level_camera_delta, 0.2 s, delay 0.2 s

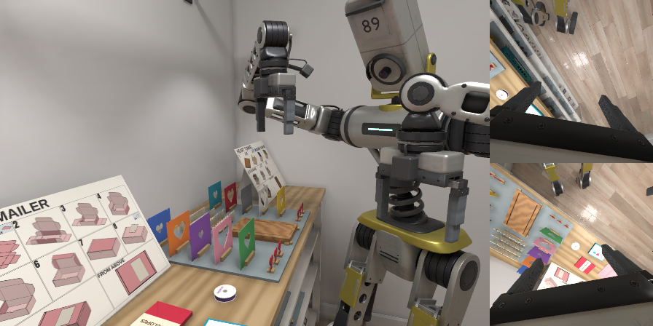R 68 42 713, 0 100 0, 46 0 -89, 110. L 279 189 473, 0 100 0, 46 0 -89, 110. Base. Camera 441, 0 17 98, 100 2 0

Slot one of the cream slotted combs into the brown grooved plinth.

R500500500 L500500500 B505500470
